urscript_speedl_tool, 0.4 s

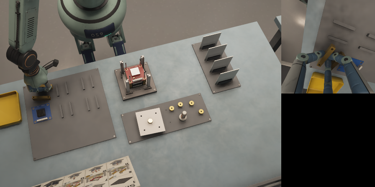R -401 1105 525, -1 100 0, 10 0 -100, 7, tips 0 -18 146, 3 5 145, -10 5 143. Base. Camera 1136, 0 91 41, 100 0 0

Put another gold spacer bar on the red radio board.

speedl(in_tool([0.187, -0.003, -0.128, 0.00, 0.06, 0.63]), a=5)
rq_move(255)
set_thumb([0.000, 0.000, 0.000])
set_index([0.000, 0.000, 0.000])
set_middle([0.000, 0.000, 0.000])
set_base([0.000, 0.000, 0.000])
